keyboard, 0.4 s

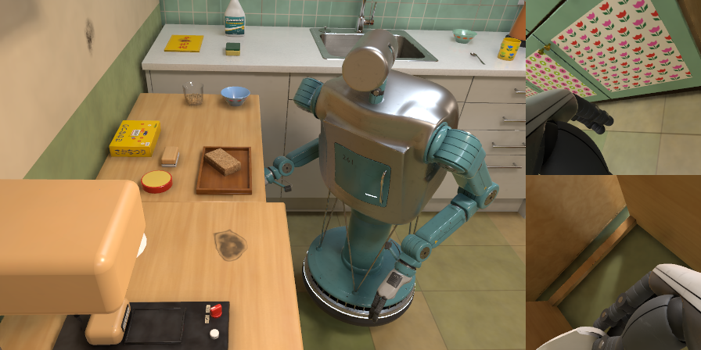R -57 961 1173, -47 85 -24, -75 -53 -40, 3, tips 15 34 125, 25 52 126, 6 52 126. L 417 1071 813, 0 100 0, 68 0 73, 96, tips 15 12 123, 21 -106 124, 4 -106 125. Camera 1519, 2 58 82, 100 -3 0

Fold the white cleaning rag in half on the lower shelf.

R> r1 x3
